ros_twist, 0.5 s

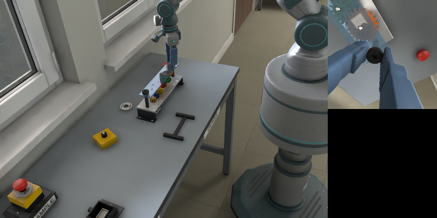R 558 177 128, 5 -2 -100, 85 -53 5, 25. Base. Camera -342 1108 858, 57 -55 -61, -73 -68 -8

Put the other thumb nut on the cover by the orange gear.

twist: {linear: {x: -0.004, y: -0.004, z: 0.000}, angular: {x: 0.01, y: 0.00, z: -0.46}}
gripper: {position: 0.015}
cmd_vel: {linear: {x: 0.000, y: 0.000}, angular: {z: 0.000}}
